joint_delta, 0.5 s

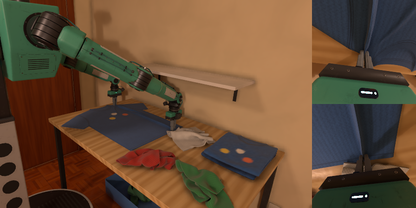R joints 59 22 -79 32 75 -65 -79, 730 -344 15, 0 -1 -100, 100 -1 0, 4. L joints 60 19 -83 34 76 -65 -74, 731 292 14, 0 1 -100, -100 0 0, 3. Torso joints 779. Base. Camera -249 -1100 584, 69 65 -32, 69 -72 4

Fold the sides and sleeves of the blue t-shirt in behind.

R496578474657478520592498 L507574462645485523587499 T501 B500500500
